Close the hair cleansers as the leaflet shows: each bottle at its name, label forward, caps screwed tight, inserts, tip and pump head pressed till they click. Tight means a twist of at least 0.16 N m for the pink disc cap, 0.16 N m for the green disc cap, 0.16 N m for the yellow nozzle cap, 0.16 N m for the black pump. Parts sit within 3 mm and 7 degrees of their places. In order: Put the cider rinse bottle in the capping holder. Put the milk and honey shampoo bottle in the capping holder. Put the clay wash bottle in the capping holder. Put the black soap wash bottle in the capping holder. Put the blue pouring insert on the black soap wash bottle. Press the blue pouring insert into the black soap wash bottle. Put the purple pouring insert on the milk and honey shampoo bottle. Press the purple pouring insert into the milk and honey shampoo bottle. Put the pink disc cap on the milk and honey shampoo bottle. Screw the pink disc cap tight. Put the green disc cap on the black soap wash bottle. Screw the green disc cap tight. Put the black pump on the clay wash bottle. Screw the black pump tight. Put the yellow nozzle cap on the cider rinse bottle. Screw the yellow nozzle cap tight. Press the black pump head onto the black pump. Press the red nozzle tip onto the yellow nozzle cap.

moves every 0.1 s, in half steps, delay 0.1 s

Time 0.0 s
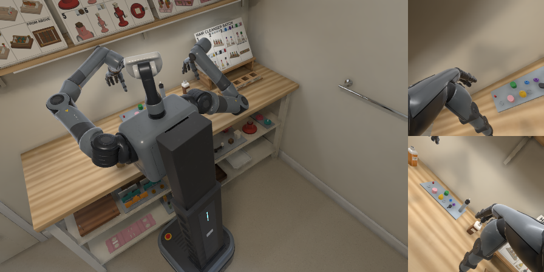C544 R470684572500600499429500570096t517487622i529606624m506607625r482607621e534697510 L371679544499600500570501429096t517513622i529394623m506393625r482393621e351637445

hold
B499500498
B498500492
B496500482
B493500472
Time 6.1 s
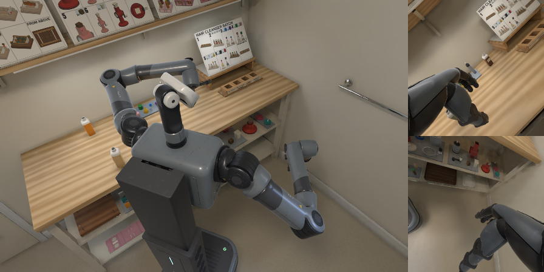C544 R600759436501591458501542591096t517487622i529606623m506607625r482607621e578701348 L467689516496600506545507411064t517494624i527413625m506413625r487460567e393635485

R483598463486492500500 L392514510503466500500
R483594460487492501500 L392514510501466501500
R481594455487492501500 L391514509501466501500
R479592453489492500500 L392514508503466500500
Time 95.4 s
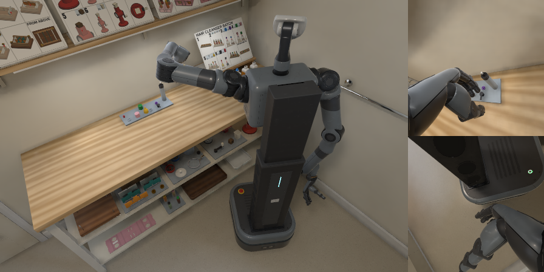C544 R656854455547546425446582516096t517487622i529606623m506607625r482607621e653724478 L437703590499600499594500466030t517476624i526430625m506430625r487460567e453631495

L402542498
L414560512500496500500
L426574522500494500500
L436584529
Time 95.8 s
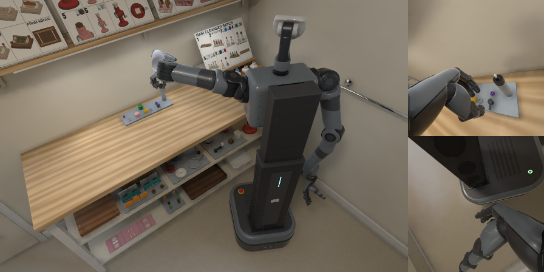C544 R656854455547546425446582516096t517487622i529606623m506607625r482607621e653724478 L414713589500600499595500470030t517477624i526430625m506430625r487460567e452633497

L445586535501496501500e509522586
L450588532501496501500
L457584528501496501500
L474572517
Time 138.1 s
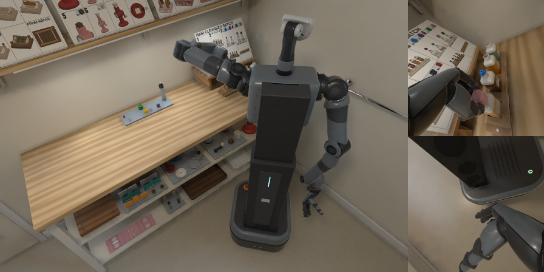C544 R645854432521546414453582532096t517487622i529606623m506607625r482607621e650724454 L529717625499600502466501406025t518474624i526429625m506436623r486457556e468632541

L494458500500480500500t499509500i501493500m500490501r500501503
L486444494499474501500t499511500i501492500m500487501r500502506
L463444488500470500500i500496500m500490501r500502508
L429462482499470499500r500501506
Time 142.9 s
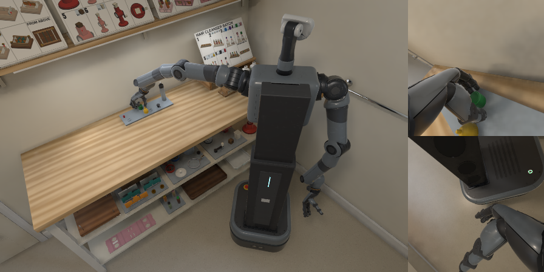C544 R645854432521546414453582532096t517487622i529606623m506607625r482607621e650724454 L374748587499600499600501500048t517486624i526421625m506421624r487460567e463657540

hold
Lt500497500i500504500m500503500
Lt500491500i499509499m500508500
Lt500488500i499513499m500512500
Lt500489500i499506500m500510500
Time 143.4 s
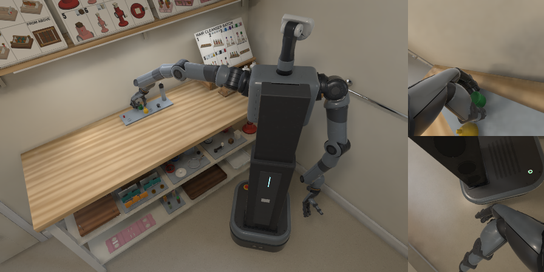C544 R645854432521546414453582532096t517487622i529606623m506607625r482607621e650724454 L374748587499600499600501500037t517481624i526427625m506426625r487460567e463657540

Lt500497500i500504500m500505500
Lt500501500i500501500m500501500
Lt501489497i500506499m500506498r500500498
Lt502477493i499511497m500510496r500500497
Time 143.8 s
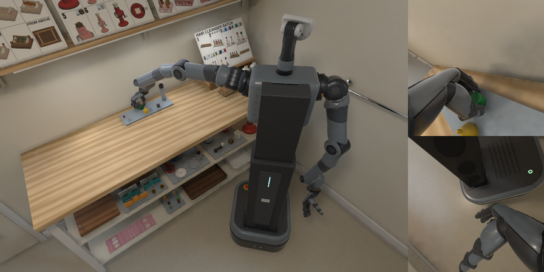C544 R645854432521546414453582532096t517487622i529606623m506607625r482607621e650724454 L374747587499600499600501500027t517476624i525433625m506432625r487460567e463657540

L500496500t502474491i499512496m500512495
L500482500500492500500t502477493i499512497r500500497e497494494
L503462500500484500500t502485496i499509498m500509497r500500497
L508438500500478500500t502488497i499507498m500508497r500500497
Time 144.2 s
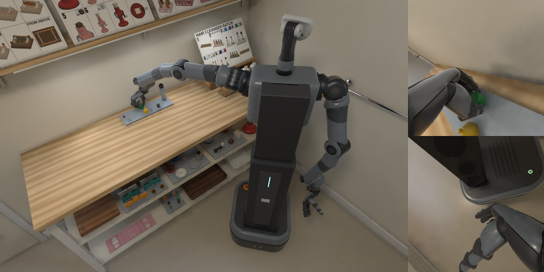C544 R645854432521546414453582532096t517487622i529606623m506607625r482607621e650724454 L374745587499600499600501504023t516473623i525434624m506433624r487459563e462657539

L514424503500474500500t502488497m500507498r500500497e497454489
L510446501500482500500r500500497
hold
Lt501489498i500506499m500506498r500499498
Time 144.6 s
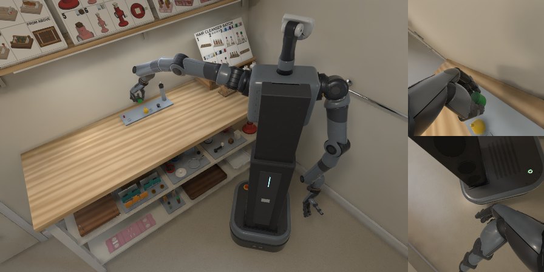C544 R645854432521546414453582532096t517487622i529606623m506607625r482607621e649724455 L376733587498600499598502518023t517474623i525434624m506434624r487459559e462649537

L500502500499500499500t501492498i500504499m500505498r500499498
hold
Lm500504499r500499499
hold
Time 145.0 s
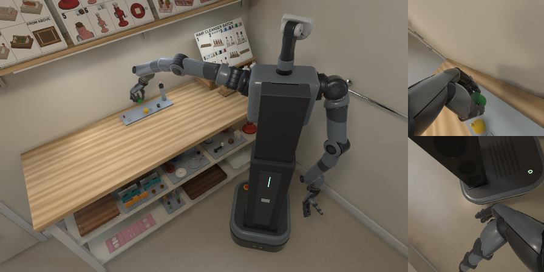C544 R645854432521546414453582532096t517487622i529606623m506607625r482607621e649724455 L376733587499600499598501518024t517474623i525434624m506434624r487458557e462649537

Lt501490498i500505499m500505499r500499499
L510480504500494500500t501489498m500506498
L527440510500482500500
L541408513500472500500i500506499
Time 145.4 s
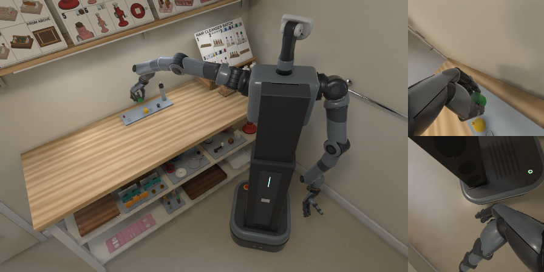C544 R645854432521546414453582532096t517487622i529606623m506607625r482607621e649724455 L377730588499600499598501521024t517474623i525434624m506434625r486457556e462647537

L547400510500470500500t501488498
L551406512500470500500t501488497
L556416517499468499500
L568432523499468499500t501490497
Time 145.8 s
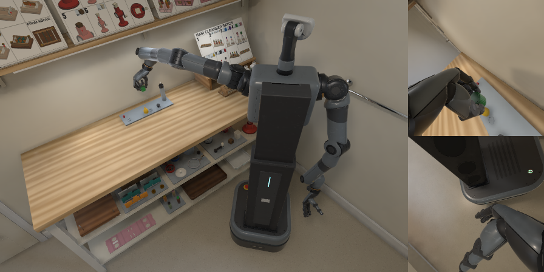C544 R645854432521546414453582532096t517487622i529606623m506607625r482607621e649724455 L387710591499600499591501542024t517474624i525434625m506434625r486457556e462638532

L585448529499470499500t500491498i500505498m500505498
L597464530497470500500t500492498
L602482529497470500500i500505499
L604494532499470499500t501489498m500506498
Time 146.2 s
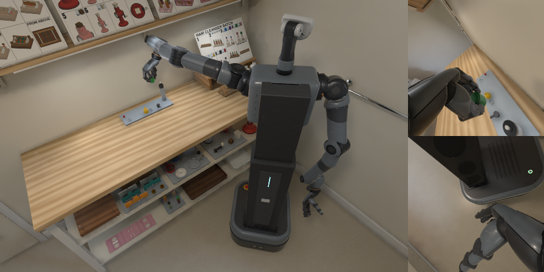C544 R645854432521546414453582532096t517487622i529606623m506607625r482607621e649724455 L405700596499600499579501561024t517474623i525434624m506434624r486457556e463635531

L603500531499470499500t502486497i500506499
L604502532499468499500
L606502533500468497500t501488497
L606502533500470497500t501489497
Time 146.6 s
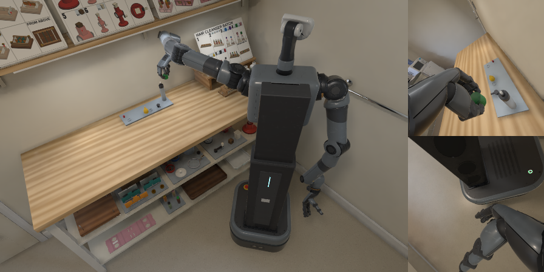C544 R645854432521546414453582532096t517487622i529606623m506607625r482607621e649724455 L427700603499600499563501578023t517474623i525434625m506434624r486457556e465634537

L606500531499470499500t501490498i500505499m500505498
L604500529499470499500t501491498
L604502529499470499500
L603502531499470499500
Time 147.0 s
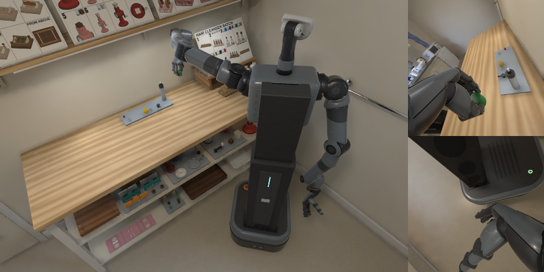C544 R645854432521546414453582532096t517487622i529606623m506607625r482607621e649724455 L449699610499600499544501590024t517474623i525434625m506434624r486457556e469635546

L602500532500470497500e532504547
L604500532500470497500
L604500532499470499500e539500546
L603502531499470499500
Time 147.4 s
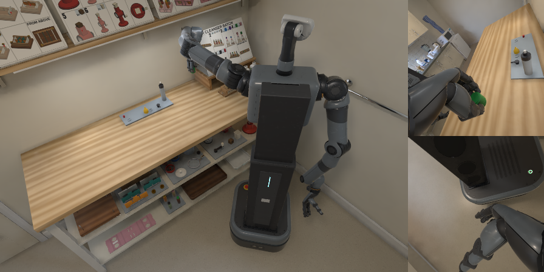C544 R645854432521546414453582532096t517487622i529606623m506607625r482607621e650725454 L471700616500600499523501597024t517474623i525434625m506434624r486457556e476636555

L602502532501470499500
L602502529501470499500e539508537
Re503500497 L602500529500470497500
L602498529500470497500
